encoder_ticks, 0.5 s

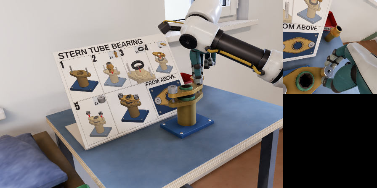R joints 6 4 110 -34 -105 67, 377 -349 146, 0 0 -100, 19 -98 0, 23, tips 15 28 125, 24 66 125, 6 66 125, -10 40 66, -21 39 60. Torso joints 457. Base. Camera 246 401 383, 37 -86 -34, -93 -37 -9
2112,2090,3301,1661,852,2809,23,15,28,125,24,66,125,6,66,125,-10,40,66,-21,39,60,457,0,0,2048

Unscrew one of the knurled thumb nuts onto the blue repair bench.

2039,2147,3389,1790,952,2650,5,16,45,119,23,58,123,6,58,122,-10,40,60,-20,39,55,457,0,0,2048
